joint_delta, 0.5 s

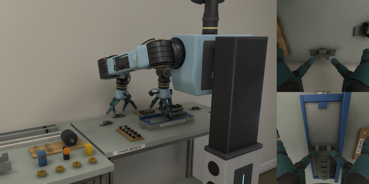R joints 61 22 -83 108 64 -94 84, 362 -9 66, -2 1 -100, 100 -1 -2, 112, tips 19 -92 115, 19 92 115, -19 27 133, -19 -24 134. L joints 73 24 -90 68 -107 73 138, 579 133 41, 12 0 -99, -4 100 -1, 112, tips 19 92 115, 19 -91 115, -19 -30 131, -19 30 132. Torso joints 768. Base. Camera -739 828 483, 83 -51 -22, -52 -85 1

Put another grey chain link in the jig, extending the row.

R491529516524503527488500t500500499i500500500m500486497r500513497 L500500500500500500500500t500500500i500500500m500500500r500500500 B500500500
